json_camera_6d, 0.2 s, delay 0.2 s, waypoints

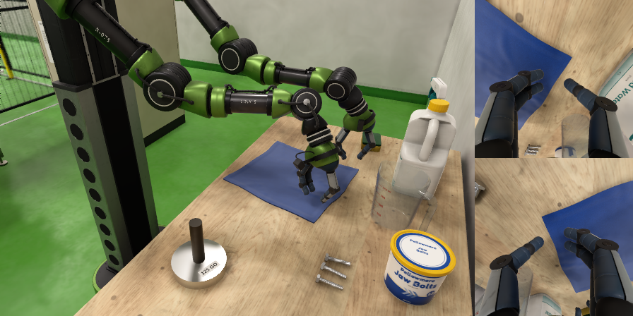R 208 92 858, 0 85 52, -59 -42 69, 31, tips 0 -25 145, 12 24 146, -12 24 146. L 362 -13 1029, 0 85 52, 98 11 -18, 32, tips 0 25 146, 12 -24 147, -12 -24 147. Camera 606, -1 -85 -52
{"right": {"position": [0.208, 0.092, 0.858], "rotation": [-0.806, 0.312, -0.502, -0.591, -0.419, 0.689], "gripper": 0.031, "thumb": [0.000, -0.025, 0.145], "index": [0.012, 0.024, 0.146], "middle": [-0.012, 0.024, 0.146]}, "left": {"position": [0.362, -0.013, 1.029], "rotation": [0.206, -0.510, 0.835, 0.979, 0.106, -0.176], "gripper": 0.032, "thumb": [0.000, 0.025, 0.146], "index": [0.012, -0.024, 0.147], "middle": [-0.012, -0.024, 0.147]}}

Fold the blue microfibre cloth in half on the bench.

{"right": {"position": [0.207, 0.097, 0.861], "rotation": [-0.808, 0.313, -0.499, -0.589, -0.422, 0.689], "gripper": 0.032, "thumb": [0.000, -0.025, 0.145], "index": [0.012, 0.024, 0.146], "middle": [-0.012, 0.024, 0.146]}, "left": {"position": [0.362, -0.007, 1.032], "rotation": [0.202, -0.513, 0.835, 0.979, 0.107, -0.171], "gripper": 0.032, "thumb": [0.000, 0.026, 0.145], "index": [0.012, -0.024, 0.146], "middle": [-0.012, -0.024, 0.146]}}
